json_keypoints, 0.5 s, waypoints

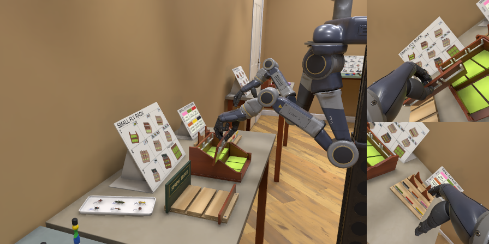R 422 -320 218, 0 0 -100, 96 27 0, 96, tips 15 -12 123, 21 106 124, 4 106 125, -13 107 122, -28 104 102. L 408 208 197, 25 0 -97, -97 -2 -25, 3, tips 15 -36 124, 23 -54 125, 6 -54 125, -10 -42 56, -22 -42 51. Base. Camera 112 1344 576, 37 -89 -26, -93 -38 0
{"right": {"points": [421.8, -319.5, 338.4, 366.1, -335.5, 218.4, 477.9, -304.4, 218.4], "thumb": [15.0, -12.0, 123.1], "index": [21.1, 105.7, 124.2], "middle": [4.0, 106.2, 125.3], "ring": [-12.5, 106.7, 121.6], "little": [-28.2, 104.4, 102.2]}, "left": {"points": [378.5, 207.8, 312.9, 397.0, 207.4, 193.8, 419.0, 207.8, 199.3], "thumb": [15.5, -36.2, 124.0], "index": [23.3, -54.3, 125.2], "middle": [5.8, -53.6, 125.2], "ring": [-10.2, -42.2, 56.1], "little": [-21.9, -41.8, 51.1]}, "base": [0.0, 0.0, 0.000]}

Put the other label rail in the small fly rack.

{"right": {"points": [421.6, -319.9, 338.4, 365.9, -335.8, 218.4, 477.6, -304.7, 218.4], "thumb": [14.9, -11.9, 123.1]}, "left": {"points": [370.9, 88.9, 310.4, 406.4, 86.6, 195.4, 425.0, 87.0, 202.8], "thumb": [17.2, -55.9, 116.6], "index": [21.8, -46.1, 121.9], "middle": [5.5, -43.8, 120.1], "ring": [-10.3, -42.3, 55.8], "little": [-21.6, -42.1, 50.7]}, "base": [0.1, 0.0, 0.000]}
